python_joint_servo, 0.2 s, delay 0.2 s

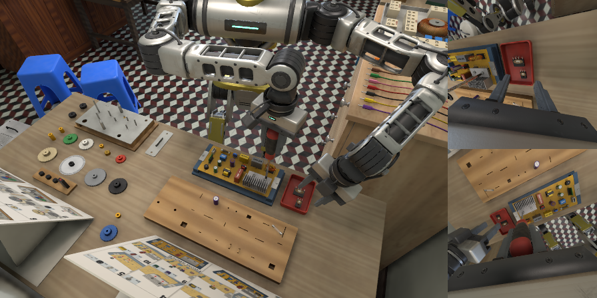R joints 97 -10 -84 70 -86 97 104, 405 127 176, 0 0 -100, -40 -91 0, 29. L joints 87 60 -98 96 107 -72 -1, 441 248 50, -7 -34 -94, 52 79 -32, 50. Torso joints 377. Base. Camera 838 124 673, -61 -17 -77, -24 97 -2
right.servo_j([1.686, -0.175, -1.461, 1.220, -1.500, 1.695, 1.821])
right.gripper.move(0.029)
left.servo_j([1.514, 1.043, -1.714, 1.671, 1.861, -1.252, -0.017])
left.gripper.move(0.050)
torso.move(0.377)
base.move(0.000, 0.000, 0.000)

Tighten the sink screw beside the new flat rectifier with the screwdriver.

right.servo_j([1.678, -0.171, -1.451, 1.225, -1.508, 1.700, 1.062])
right.gripper.move(0.000)
left.servo_j([1.513, 1.044, -1.714, 1.670, 1.861, -1.251, -0.018])
